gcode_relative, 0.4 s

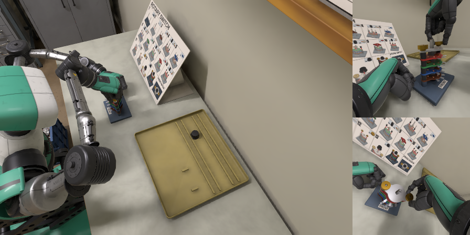R 480 35 130, 0 0 -100, 99 -12 0, 4, tips 4 33 125, 25 60 125, 6 45 69, -10 42 61, -21 41 56. L 517 127 24, 6 -74 -67, -78 39 -49, 0, tips 21 -44 80, 18 -45 124, 6 -43 74, -10 -40 67, -22 -39 60. Base. Camera 432 -577 806, 27 51 -82, 89 -45 2

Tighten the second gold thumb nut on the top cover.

T1 G91 G1 X0.0 Y0.0 Z0.0 A0.0 B0.0 C0.0 S0.0
T1 M100 (thumb) 5.0 -0.8 -1.0
T1 M100 (index) -5.7 1.0 -0.2
